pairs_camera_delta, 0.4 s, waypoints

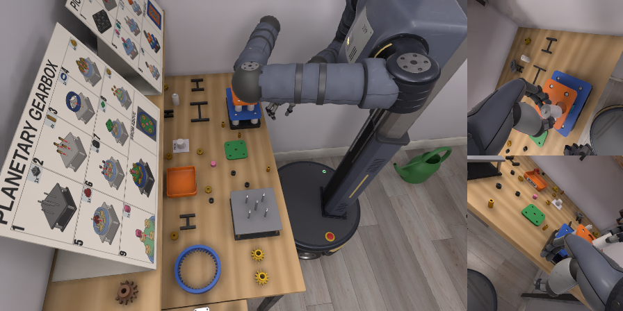R 179 -158 1127, -3 56 83, -97 19 -16, 40, tips 15 19 124, 24 74 125, 6 74 125, -10 40 66, -22 40 59. L 60 -269 1081, 21 73 64, 90 10 -42, 20, tips 15 -29 124, 24 -65 126, 6 -63 125, -10 -43 56, -22 -42 51. Base. Camera 1710, 3 -56 -83

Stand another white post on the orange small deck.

R: position x=+0 y=+0 z=-1 rotation rx=-0.1 ry=-0.1 rz=-0.1 grip=+1 thumb thumb_x=+0 thumb_y=+0 thumb_z=+0 index index_x=+0 index_y=+1 index_z=+1 middle middle_x=+0 middle_y=+0 middle_z=+0 ring ring_x=+0 ring_y=+0 ring_z=+0 little little_x=+0 little_y=+0 little_z=+0 | L: position x=+2 y=+3 z=+8 rotation rx=+0.5 ry=+0.0 rz=+0.1 grip=-15 thumb thumb_x=+1 thumb_y=-11 thumb_z=-3 index index_x=-1 index_y=+8 index_z=-2 middle middle_x=+0 middle_y=+4 middle_z=-2 ring ring_x=+0 ring_y=+0 ring_z=+0 little little_x=+1 little_y=+1 little_z=+2 | base forward=+0 left=+0 turn_left=+0.0
